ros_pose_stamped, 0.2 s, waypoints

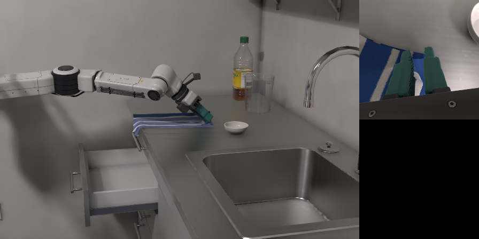R 285 -864 939, -6 -73 -69, -95 -17 27, 18. Camera -1386 -374 1452, 93 -22 -29, -22 -97 0
pose: {position: {x: 0.2854, y: -0.8638, z: 0.9387}, orientation: {x: 0.737, y: -0.547, z: 0.209, w: 0.337}}
gripper: {position: 0.0175}

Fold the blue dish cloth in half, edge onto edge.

pose: {position: {x: 0.2473, y: -0.8812, z: 0.9406}, orientation: {x: 0.728, y: -0.539, z: 0.221, w: 0.362}}
gripper: {position: 0.0235}
